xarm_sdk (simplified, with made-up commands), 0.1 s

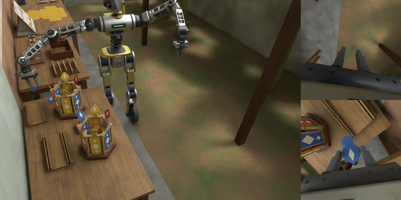R 285 -702 147, 27 21 -94, -39 -87 -31, 53. L 452 393 340, 1 0 -100, -7 100 0, 30. Base. Camera 1920 -434 1233, -72 30 -63, 34 94 5
right.set_servo_cartesian([285.3, -702.0, 147.1, -161.9, -8.5, -27.2])
right.set_gripper_position(408)
left.set_servo_cartesian([452.1, 393.1, 339.6, 179.8, 0.4, -175.9])
left.set_gripper_position(229)
base.move(0.0, 0.0, 0.0)

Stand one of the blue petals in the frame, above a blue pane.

right.set_servo_cartesian([293.6, -690.8, 164.3, -159.4, -4.1, -33.5])
right.set_gripper_position(371)
